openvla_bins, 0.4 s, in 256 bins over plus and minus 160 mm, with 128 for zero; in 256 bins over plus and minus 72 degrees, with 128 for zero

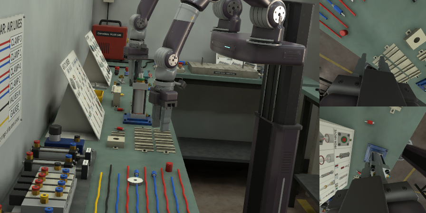R -108 -127 2102, -9 97 22, 85 -4 52, 17. L 2 63 1653, -9 97 23, -57 -24 79, 39. Base. Camera 543, 9 -97 -22

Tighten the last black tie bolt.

125 130 122 136 42 108 46 128 128 128 128 128 128 105 128 128 128
